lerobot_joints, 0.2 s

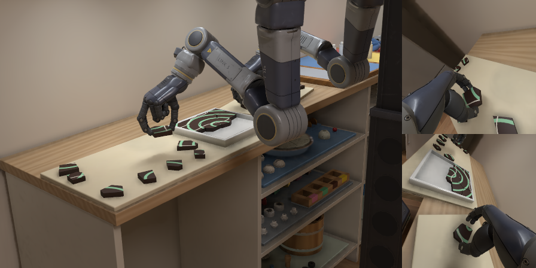R joints 29 23 -15 80 43 -92 -74, 483 -216 45, 1 2 -100, 42 91 2, 55, tips 15 12 124, 24 82 126, 7 82 126, -10 40 66, -21 39 60. L joints -23 4 13 110 -38 -99 62, 411 258 89, 1 2 -100, -45 -89 -2, 44, tips 16 -17 124, 24 -76 126, 6 -76 125, -10 -42 56, -22 -42 51. Torso joints 695. Base. Camera -543 1140 532, 64 -69 -34, -74 -67 -4
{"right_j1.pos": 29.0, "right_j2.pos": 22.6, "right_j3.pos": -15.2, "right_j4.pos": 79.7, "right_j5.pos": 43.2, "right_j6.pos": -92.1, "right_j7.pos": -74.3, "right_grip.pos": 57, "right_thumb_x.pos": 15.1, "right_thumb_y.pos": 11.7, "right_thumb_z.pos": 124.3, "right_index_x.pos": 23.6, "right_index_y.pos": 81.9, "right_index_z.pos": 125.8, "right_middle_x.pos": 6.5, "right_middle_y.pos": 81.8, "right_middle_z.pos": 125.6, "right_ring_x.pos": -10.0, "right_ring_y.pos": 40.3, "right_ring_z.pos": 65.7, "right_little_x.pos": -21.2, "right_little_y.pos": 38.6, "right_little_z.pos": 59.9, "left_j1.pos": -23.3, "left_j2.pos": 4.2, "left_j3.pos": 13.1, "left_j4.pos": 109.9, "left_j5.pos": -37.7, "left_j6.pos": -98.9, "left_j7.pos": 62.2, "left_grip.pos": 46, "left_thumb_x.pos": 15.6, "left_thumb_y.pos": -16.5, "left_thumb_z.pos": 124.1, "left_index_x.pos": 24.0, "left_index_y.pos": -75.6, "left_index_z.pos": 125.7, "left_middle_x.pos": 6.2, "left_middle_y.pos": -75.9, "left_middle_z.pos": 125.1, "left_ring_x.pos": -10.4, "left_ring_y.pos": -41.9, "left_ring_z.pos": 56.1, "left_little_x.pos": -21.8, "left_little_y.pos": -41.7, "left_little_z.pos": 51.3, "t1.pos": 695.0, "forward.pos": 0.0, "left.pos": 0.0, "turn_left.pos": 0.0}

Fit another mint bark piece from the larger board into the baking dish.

{"right_j1.pos": 29.0, "right_j2.pos": 22.6, "right_j3.pos": -15.2, "right_j4.pos": 79.7, "right_j5.pos": 43.2, "right_j6.pos": -92.1, "right_j7.pos": -74.3, "right_grip.pos": 58, "right_thumb_x.pos": 15.2, "right_thumb_y.pos": 11.1, "right_thumb_z.pos": 124.3, "right_index_x.pos": 23.6, "right_index_y.pos": 81.7, "right_index_z.pos": 125.8, "right_middle_x.pos": 6.5, "right_middle_y.pos": 82.2, "right_middle_z.pos": 125.5, "right_ring_x.pos": -9.8, "right_ring_y.pos": 40.3, "right_ring_z.pos": 66.2, "right_little_x.pos": -21.0, "right_little_y.pos": 38.6, "right_little_z.pos": 60.0, "left_j1.pos": -24.9, "left_j2.pos": 1.7, "left_j3.pos": 11.3, "left_j4.pos": 112.6, "left_j5.pos": -35.1, "left_j6.pos": -96.6, "left_j7.pos": 58.6, "left_grip.pos": 31, "left_thumb_x.pos": 15.7, "left_thumb_y.pos": -24.5, "left_thumb_z.pos": 122.7, "left_index_x.pos": 23.6, "left_index_y.pos": -71.0, "left_index_z.pos": 125.2, "left_middle_x.pos": 6.1, "left_middle_y.pos": -71.3, "left_middle_z.pos": 124.1, "left_ring_x.pos": -10.6, "left_ring_y.pos": -42.1, "left_ring_z.pos": 55.7, "left_little_x.pos": -21.1, "left_little_y.pos": -40.8, "left_little_z.pos": 52.1, "t1.pos": 695.0, "forward.pos": -0.2, "left.pos": 0.0, "turn_left.pos": 0.0}
